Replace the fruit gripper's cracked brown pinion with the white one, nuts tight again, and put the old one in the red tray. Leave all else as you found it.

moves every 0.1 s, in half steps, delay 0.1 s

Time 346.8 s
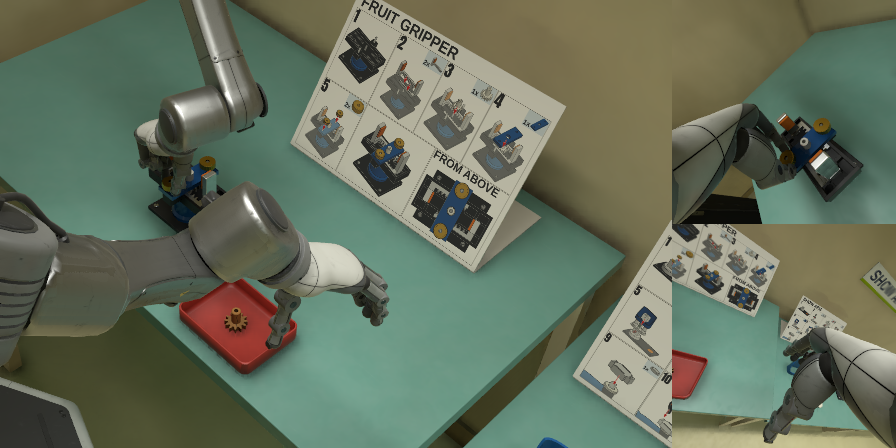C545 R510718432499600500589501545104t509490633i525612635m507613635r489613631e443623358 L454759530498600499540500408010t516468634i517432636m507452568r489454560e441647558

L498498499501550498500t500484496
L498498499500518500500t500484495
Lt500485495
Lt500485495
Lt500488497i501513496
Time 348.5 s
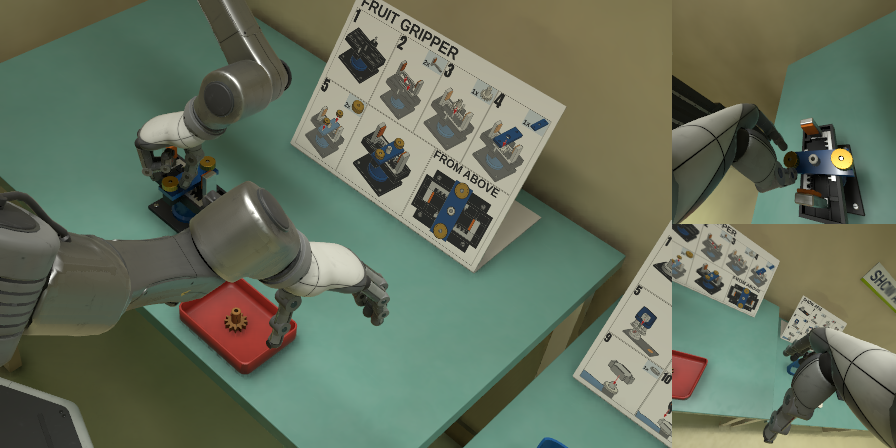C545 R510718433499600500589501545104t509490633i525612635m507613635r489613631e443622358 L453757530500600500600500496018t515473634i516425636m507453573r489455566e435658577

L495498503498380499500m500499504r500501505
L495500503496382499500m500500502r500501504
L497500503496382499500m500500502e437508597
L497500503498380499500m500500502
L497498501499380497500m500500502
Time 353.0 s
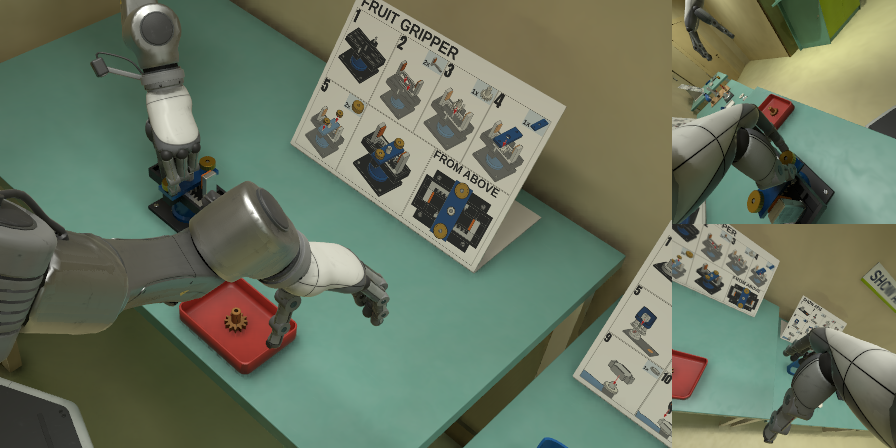C545 R510718433499600500589501545104t509490633i525612635m507613635r489613631e443622358 L452759529502600500475500597010t515468634i517432635m507451568r489453560e415651609

L499500502499606502500t501484495
L500500500499608502500t501486496
L501500498500608500500t501486496
L498498499502608501500t501486496
L498498499502610501500t501486496
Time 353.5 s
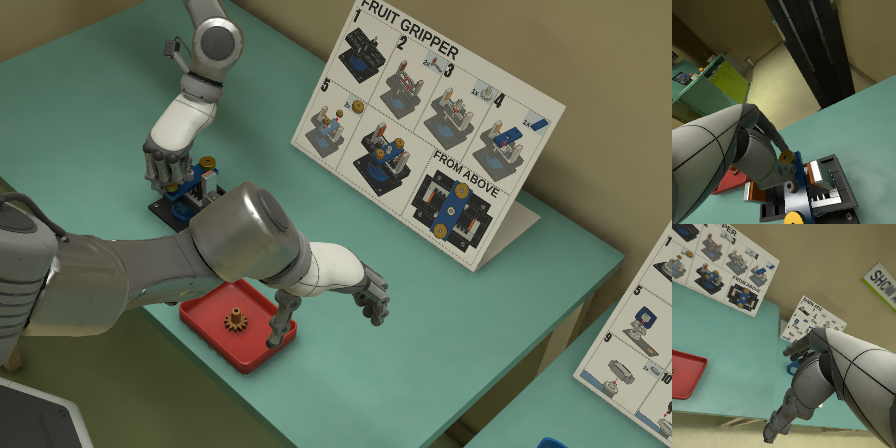C545 R510718433499600500589501545104t509490633i525612635m507613635r489613631e442623358 L452759530501600498567500574010t516467634i517431635m507451568r489453560e427655594

L499500497502610501500t501486496
L499498497502608501500t501486496
L496498499502610501500t501486496
L496498499502610501500t501486496e528498419
L496498499504608499500t501486496e523502428
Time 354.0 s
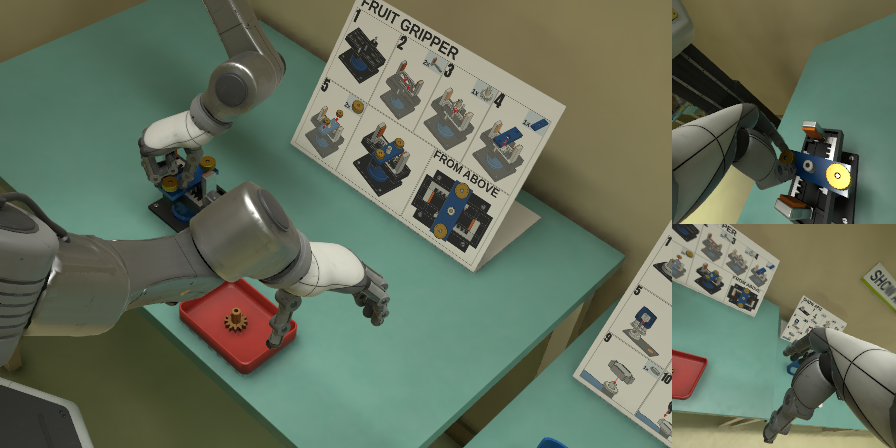C545 R510719432499600500589501545104t509490633i525612635m507613635r489613631e442623358 L453759530499600497598500483010t516467634i517431635m507451568r489453560e437654572

L496498499504610499500t501486496
L496498499503610499500t501486496
L496498501502608501500t501486496e512478451
L496498501502600501500t501486496
L496498501503586499500t501485496
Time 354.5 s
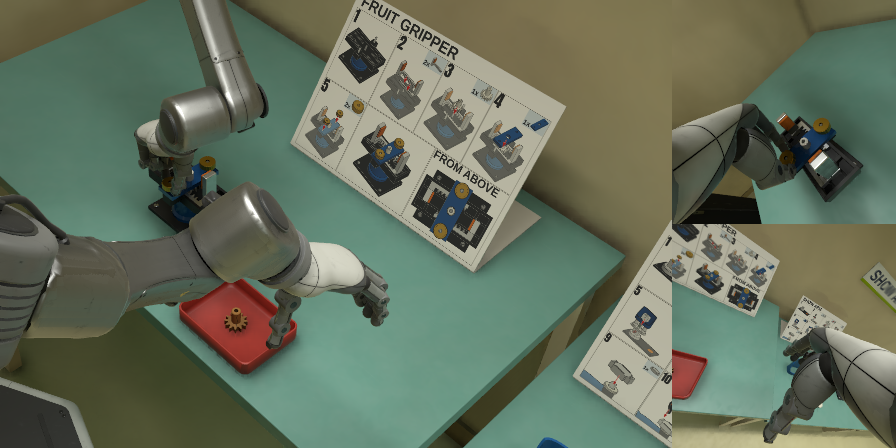C545 R510718432499600500589501545104t509490633i525612635m507613635r489613631e442623357 L454759530498600499541500409010t516467634i517431635m507451568r489453560e441648558

L496498501501552498500t501485496
L496498501500520500500t501485496
Lt501485496
Lt501485496
Lt500489497i501509497
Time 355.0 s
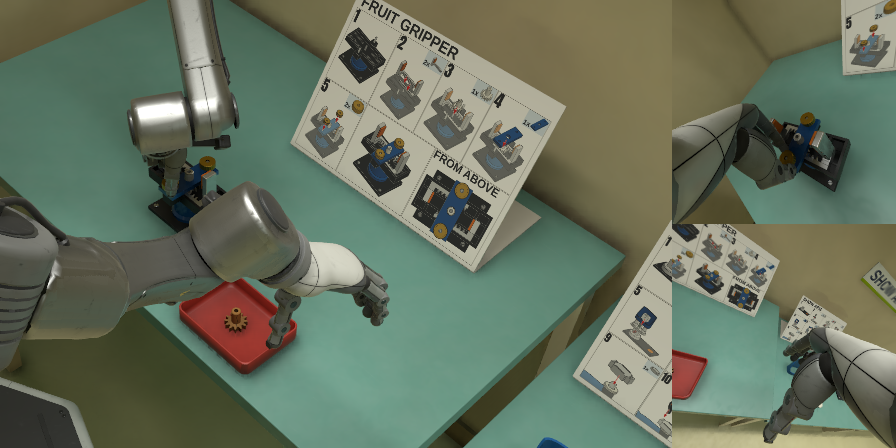C545 R510718433499600500589501545104t509490633i525612635m507613635r489613631e442623357 L454759529499600500519500402010t516468634i517431635m507451568r489453560e441645556

Lt500496499i500503499
Lt500501500i500499500
L497498501500498500500
L497498501500492500500t500501500i500499500
L497494501500462500500i500499500
L498490499500428500500t500501500i500498500
L500488500500402500500
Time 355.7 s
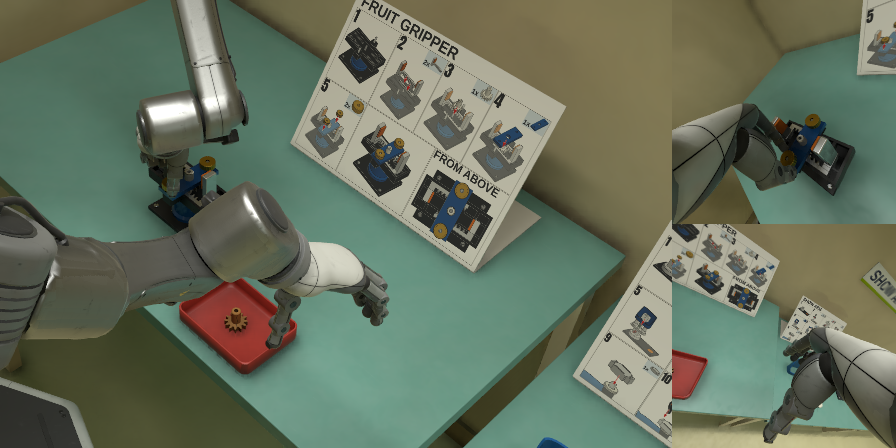C545 R510718432499600500589501545104t509490633i525612635m507613635r489613631e442623357 L454758530499600500545501411014t515470634i517429635m507451568r489453560e441648559

L497490501500388500500
L497494503498382499500t500502500m500501504r500501503
L497496501498380499500m500501506r500503506
L497498501498380499500i500499501m499500506r500503507
L497498503498380499500m499500507r500502507
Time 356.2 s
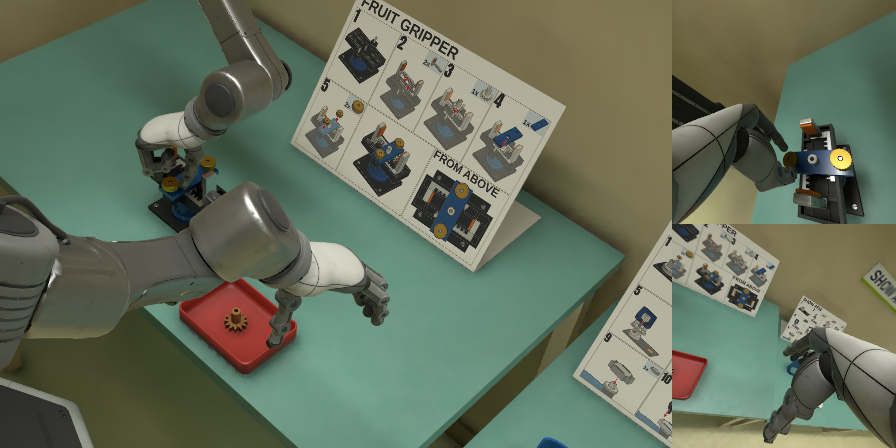C545 R510718433499600500589501545104t509490633i525612635m507613635r489613631e442623358 L453757530500600499600500497016t515472634i517427635m507452573r489456566e435658577

L497498501498380499500m500500502
L497498501498380499500i499500500m500500502r500500503
L497498501498380499500m500500502e440506594
L497498503498380499500r500500501
L497498501499380497500m500500502
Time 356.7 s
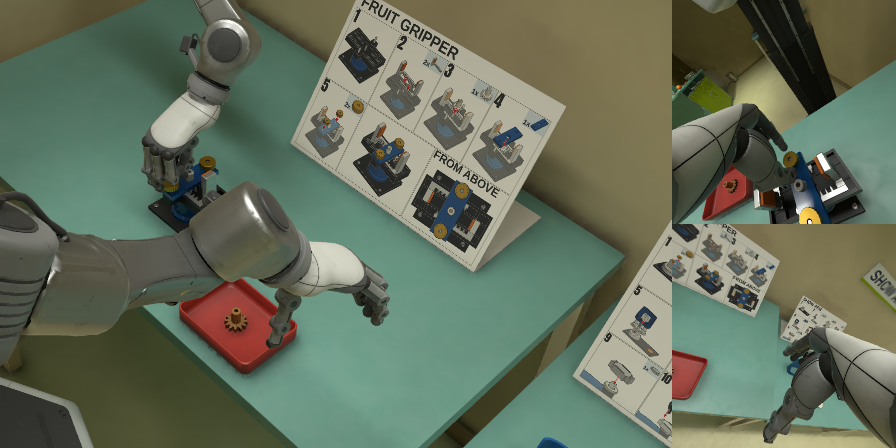C545 R510719433499600500589501545104t509490633i525612635m507613635r489613631e442623358 L452757530500600501548499588017t515472634i516426636m507453578r489456571e421660602

L496498501497382497500m500500502
L496498501497384497500
L496498499497390497500
L497496497497398497500
L497496497497408497500
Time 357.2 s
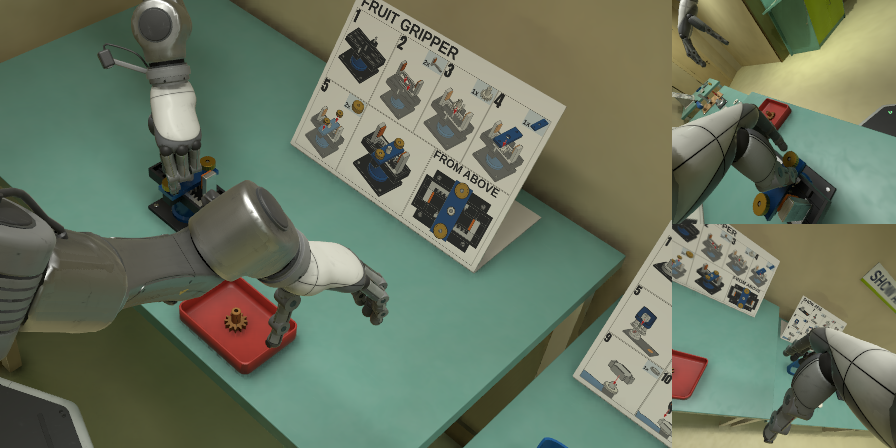C545 R510718433499600500589501545104t509490633i525612635m507613635r489613631e442623358 L452757529500600500450500586017t515472634i516426636m507453580r489457571e417645607

L497496501499412497500e541452444
L499496504501412498500e526494466
L496498507503408499500e505546497
L494500506503404497500e492592518
L492502506503396499500e499608502
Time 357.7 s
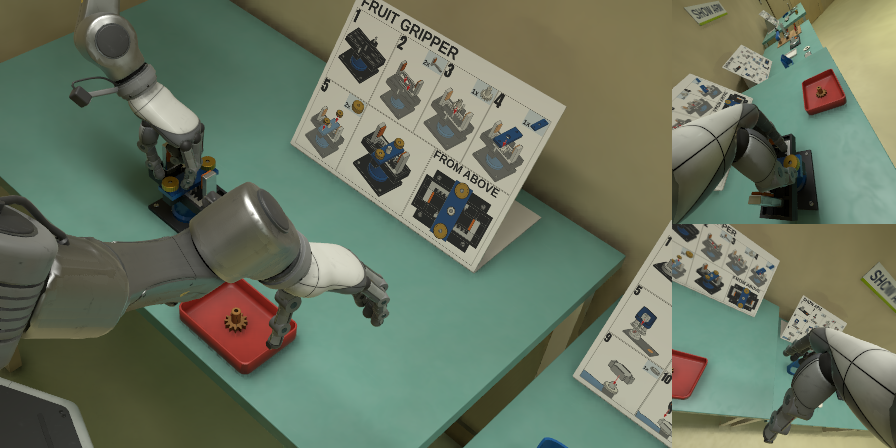C545 R510718433499600500589501545104t509490633i525612635m507613635r489613631e442623358 L453756528500600499402500520017t515472634i516426636m507453580r489457571e421648602

L493502502504390499500e521596467
L494504498504386499500e534586441
L495506496504386499500e532582435
L494508498504394499500e524576438
L494510500504410499500e520554444
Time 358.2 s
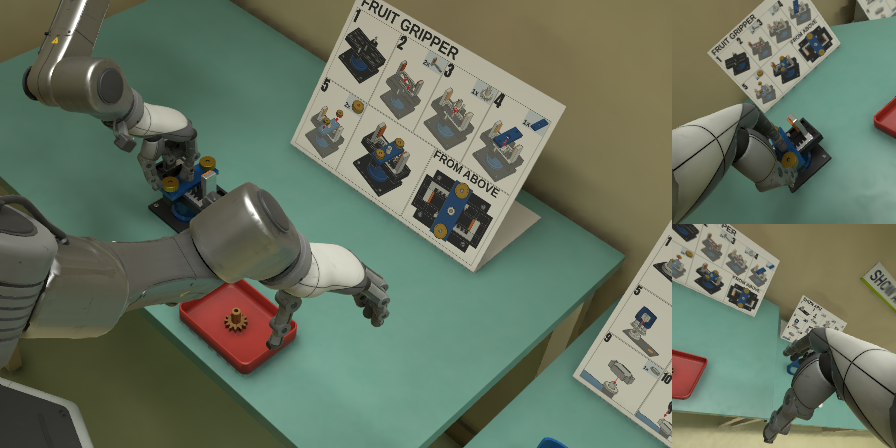C545 R510719432499600500589501545104t509490633i525612635m507613635r489613631e442623358 L453758529499600499432499427017t515472634i516426636m507453580r489457571e426671591

L496508501504446499500e514528463
hold
hold
hold
Lt500496500i500505500
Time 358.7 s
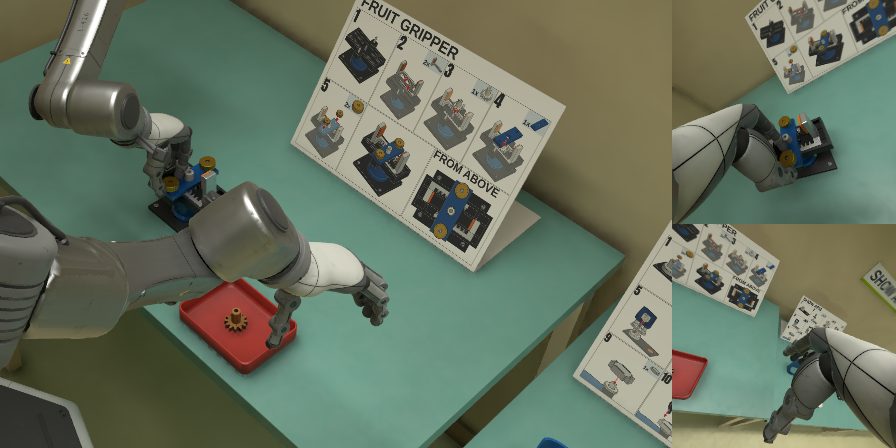C545 R510718433499600500589501545104t509490633i525612635m507613635r489613631e442623357 L453759529499600501451500413016t515472634i516427636m507453580r489457571e428675587

Lt501495500i501506500
L498500499500502500500t501495500i501507500
Lt500501500i501507500
L497500501500502500500t500495499i500506498
L498500499500508500500t501487496i502514495m500500498r500500498
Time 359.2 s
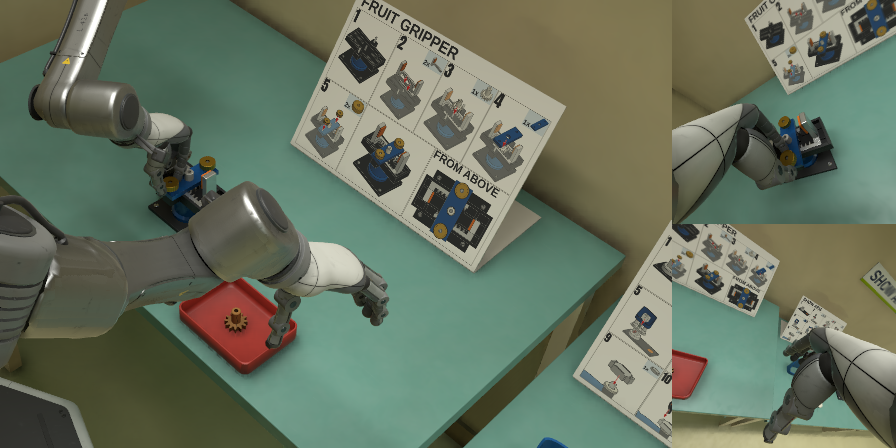C545 R510718433499600500589501545104t509490633i525612635m507613635r489613631e442623357 L453759529499600501450501413012t515470635i517432636m507453580r489457571e428674587

L498500499498538499500t502478493i503520492m500500496r500500497
L496500499498570499500t502480494i503519494r500500497e495456528
L496498499498592499500t502479494i504520493m500500497r500500497
L498498499498602499500t502479493i504522492m500500497r500500497e483432545
L498498499498604499500t502480494m500500497r500500497
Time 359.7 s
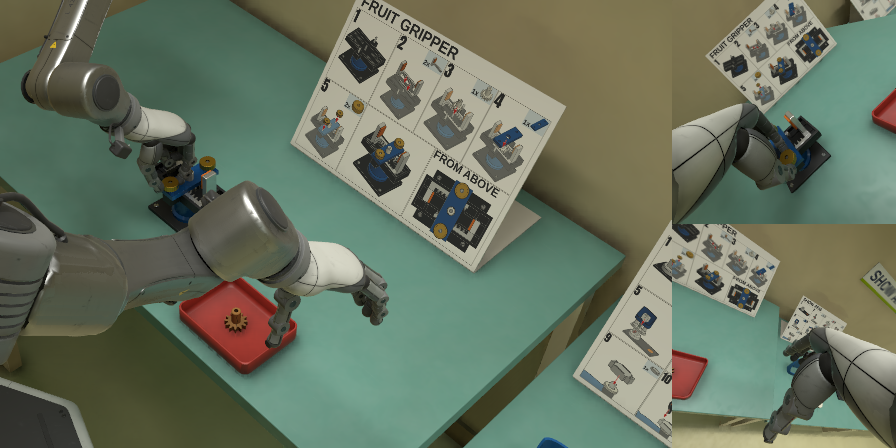C545 R510718433499600500589501545104t509490633i525612635m507613635r489613631e442623358 L453759529500600502408501461010t516468634i517432636m507452575r489456567e426663594

L496498499497602501500t502479493m500500497r500500497e454458569
L496498499497598501500t501479493m500500497r500499497
L496498499497594501500t502479493m500500497r500499497
L496498499497592501500t502479493m500500497
L496498501497588501500t501479493m500500497r500499498e479470527
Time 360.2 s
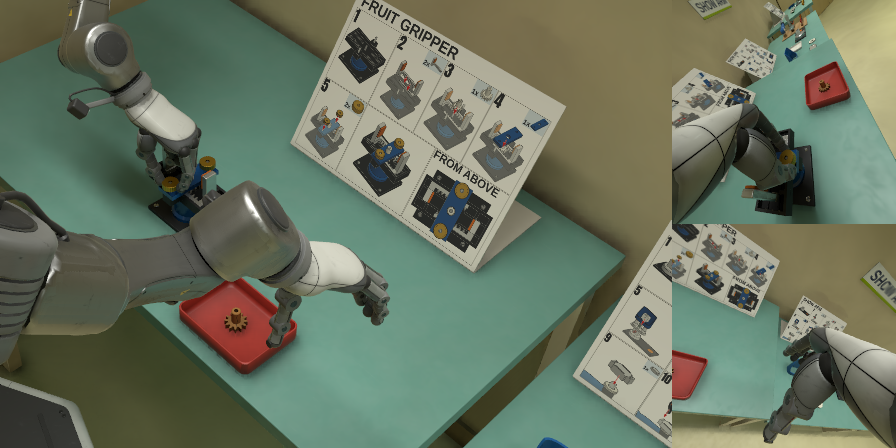C545 R510718433499600500589501545104t509490633i525612635m507613635r489613631e442623358 L452760529501600502412500548010t516468634i517432636m507452570r489455562e417652607

L496496501497586501500t501480493m500499498
L496498501497586501500t501480493m500499498r500499499
L496498501497590503500t501480493r500499499
L496498501497594503500t501479493
L497498501499600502500t501480494e519532479
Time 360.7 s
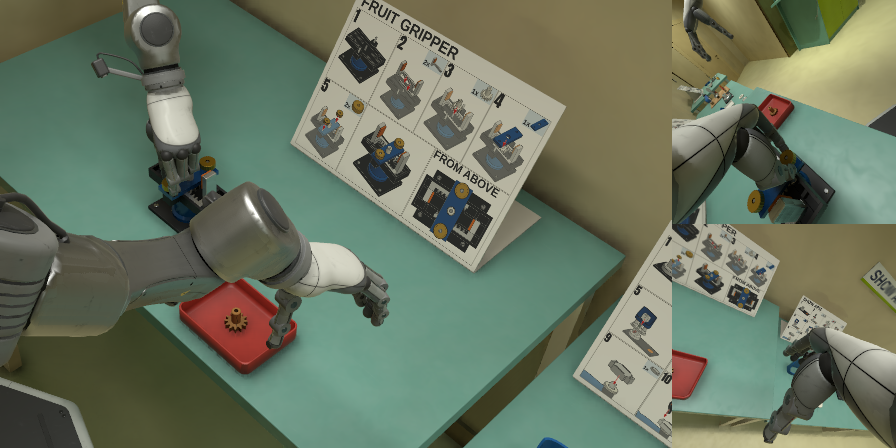C545 R510718433499600500589501545104t509490633i525612635m507613635r489613631e442623358 L452760529502600500476500597010t516468634i516432636m507451567r489454560e415651609

L497498501499604502500t502480494
L497500501501604503500t501480494
L498498499501602503500t501480494
L498498499501592503500t501480494e557504420
L498498499501580503500t501480494
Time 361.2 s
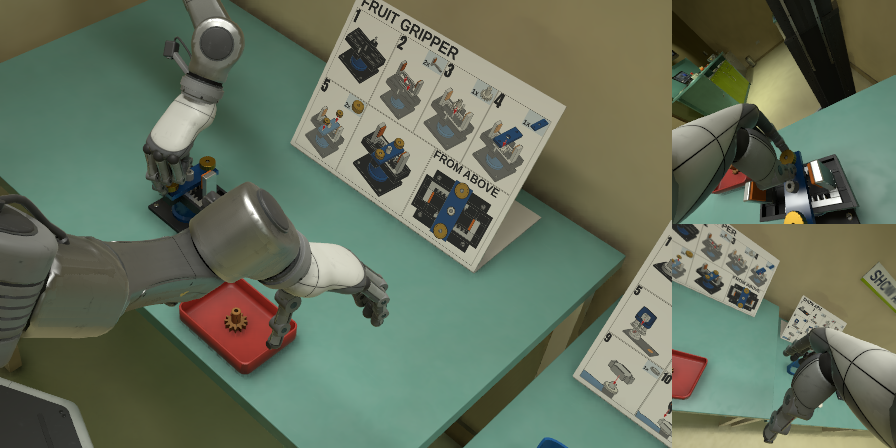C545 R510719432499600500589501545104t509490633i525612635m507613635r489613631e442623358 L452760530501600498564501577010t516467634i517432636m507451567r489454560e426656595

L497498501502568501500t501480494
L497498501502556501500t501480494
L497498501502550501500t501480494
L497498501502544501500t501480494
L497498501502534501500t502480493
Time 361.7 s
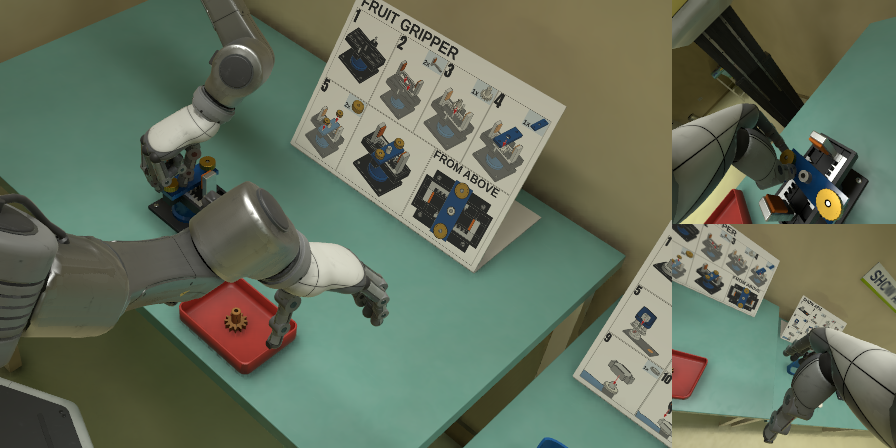C545 R510718432499600500589501545104t509490633i525612635m507613635r489613631e442623358 L453759530500600498594501534010t516467634i516432636m507451567r489454560e433655582

L497498501502522501500t501480493
L497498501501516498500t502480493
L495498503501514498500t501480494
L497498503500514500500t501480494
L497498501502514501500t501480494
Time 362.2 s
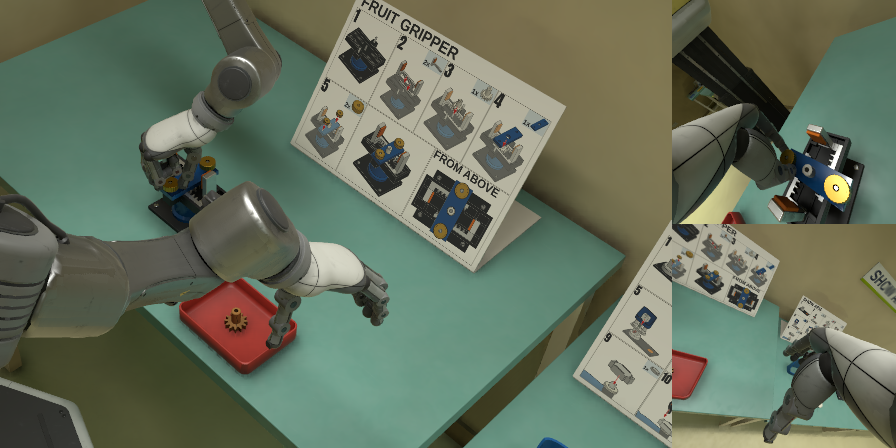C545 R510718433499600500589501545104t509490633i525612635m507613635r489613631e442623358 L453759530499600498598501517010t516468634i517432636m507451567r489454560e435655578

L497498501500514500500t501480493
L497498503500516500500t501480494
L497498503501516498500t501480494
L497498501501514498500t501480494
L499498502500514500500t501480494
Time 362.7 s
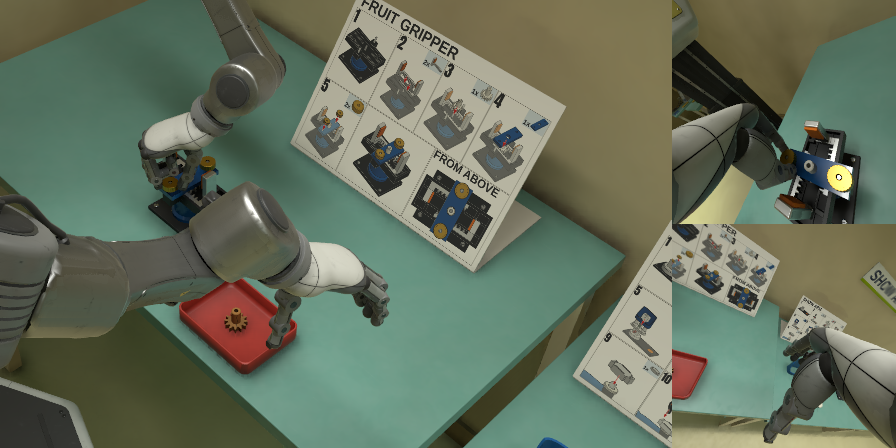C545 R510718432499600500589501545104t509490633i525612635m507613635r489613631e442623358 L453759530500600498600501503010t516467634i516432636m507451567r489454560e436654574

L499498504500514500500t501480494
L499498504501514498500t501481494
L497500501501514498500t501480494
L498500499500514500500t501480494
L498498499500516500500t501480493
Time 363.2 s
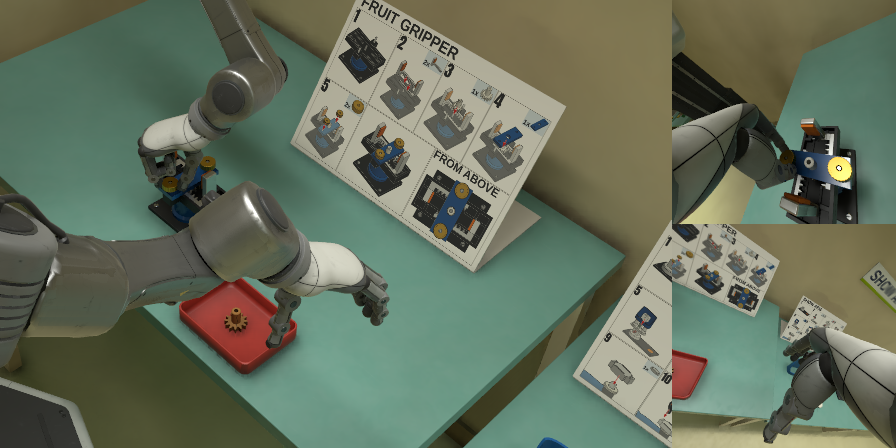C545 R510718433499600500589501545104t509490633i525612635m507613635r489613631e442623358 L453759530499600498599501490010t516467634i517432636m507451567r489454560e438654571

L497498501501516498500t501480493
L497498501501518498500t501481494e504504489
L497498501500526500500t501481494e503516490
L497498501500538500500t501481494e506514483
L498498499501544498500t501481494
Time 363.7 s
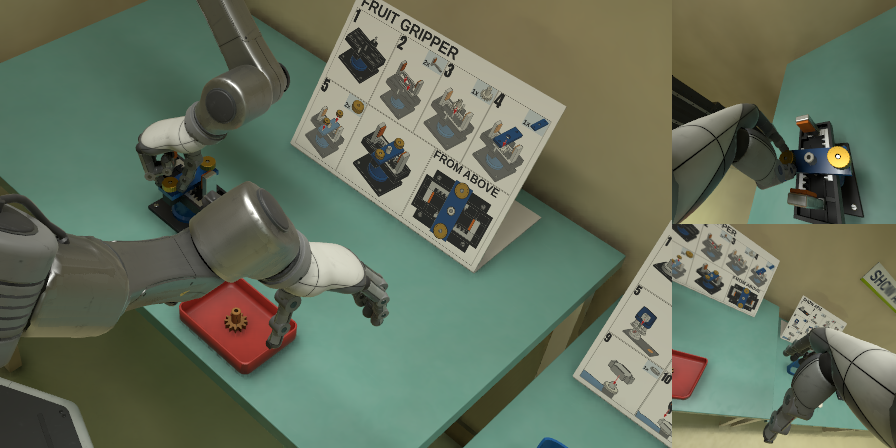C545 R510718433499600500589501545104t509490633i525612635m507613635r489613631e442623358 L453759530499600499595501467010t516467634i517432636m507451567r489454560e438655569

L496498499501546498500t501481494
L496498499500546500500t501481494
L497498501500490500500t501481494
Lt501480494
Lt501480494
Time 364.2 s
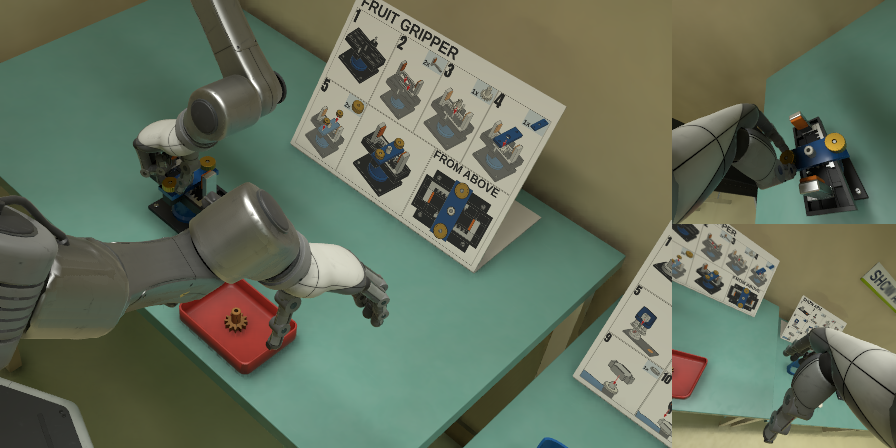C545 R510718432499600500589501545104t509490633i525612635m507613635r489613631e442623358 L453759530499600499590500456010t516467634i517432636m507451567r489454560e439654567

Lt500480494
Lt500480493
Lt500486496i502516495
Lt500496499i500505499
Lt500501500i500499500
hold
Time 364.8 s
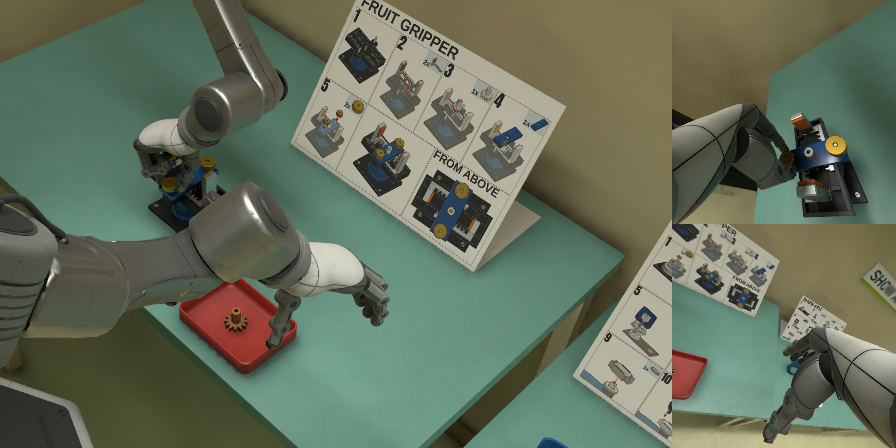C545 R510718433499600500589501545104t509490633i525612635m507613635r489613631e442623358 L453759530499600499590500456012t515469634i517430636m507451567r489454560e439654567

Lt500501500
Lt500501500i500500499
L496494501t499503500i500497500
L496478501t499506500i500493500m500501504r500501504
L494456500t499508500i500490500m500501506r500501506
L484434491t499508500i500492500m500501506r500501506
L469422478t499505500m499500507r500501506
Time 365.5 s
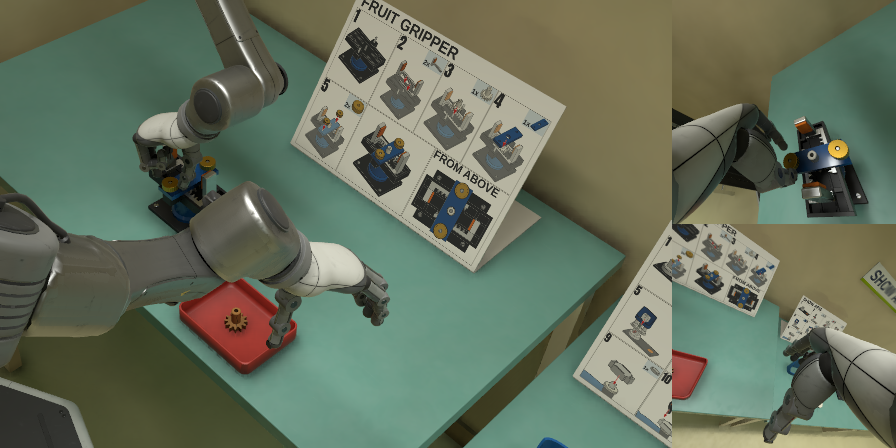C545 R510719433499600500589501545104t509490633i525612635m507613635r489613631e442623358 L453753530500600499590500456023t514476634i517422636m507452572r489455565e438647569

L455424458m499500506r500501505
L446432445m500500505r500501504
L444444444
L450456452m500500502e502468473
L464468467500500500500e502474475
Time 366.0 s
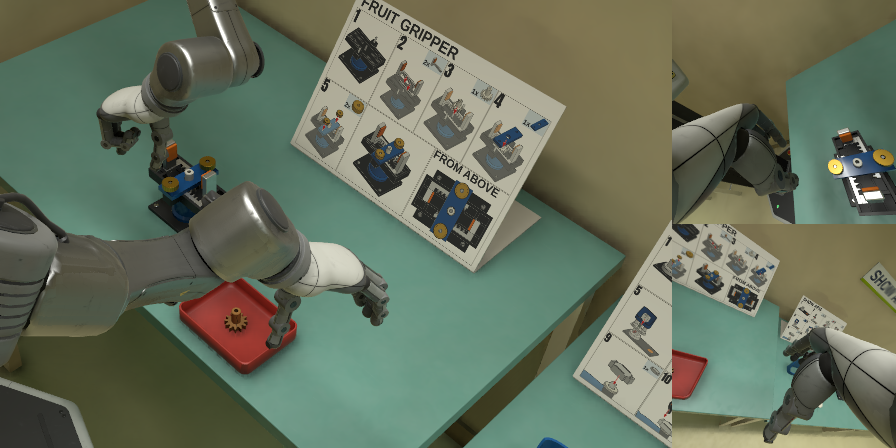C545 R510718432499600500589501545104t509490633i525612635m507613635r489613631e442623358 L441735518500600499590500456028t514480634i517419636m507453579r489456571e438634565

L480474483i499500500e500484487
L491474495
L496472501
L498472499
L498474499
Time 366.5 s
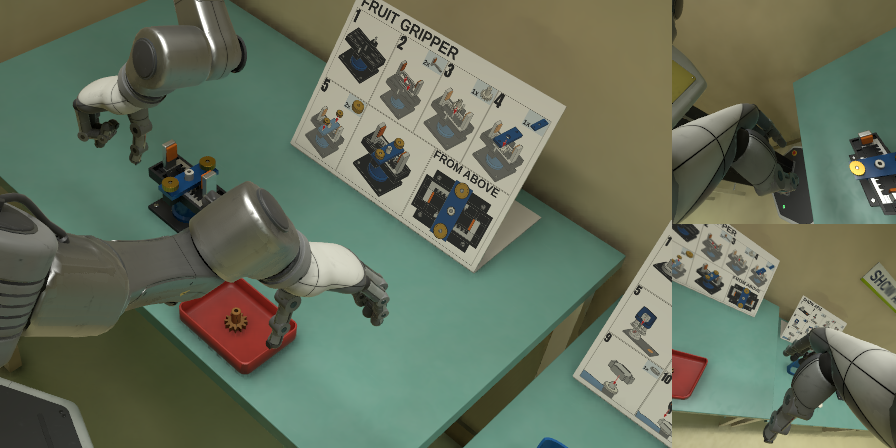C545 R510718433499600500589501545104t509490633i525612635m507613635r489613631e442623358 L438728515500600499590499456028t514480634i516419636m507453580r489456571e437629564

L496484499
hold
hold
hold
hold
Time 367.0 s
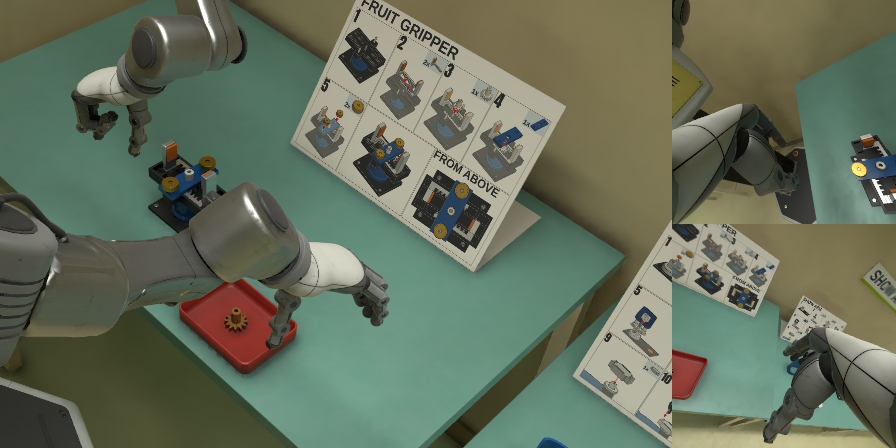C545 R510718432499600500589501545104t509490633i525612635m507613635r489613631e442623358 L438726514500600499590500456028t514480634i516419636m507453580r489456571e437628564

hold
hold
hold
hold
hold
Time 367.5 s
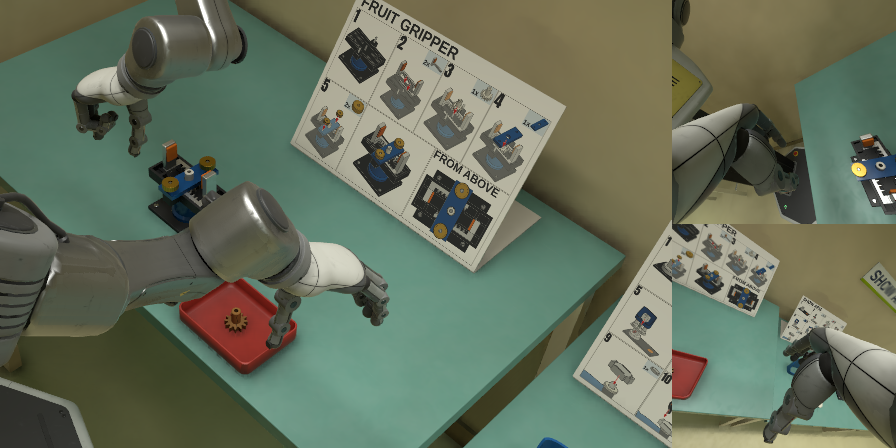C545 R510718433499600500589501545104t509490633i525612635m507613635r489613631e442623358 L437726514500600499590500456028t514480634i516419636m507453580r489456571e437628564

done
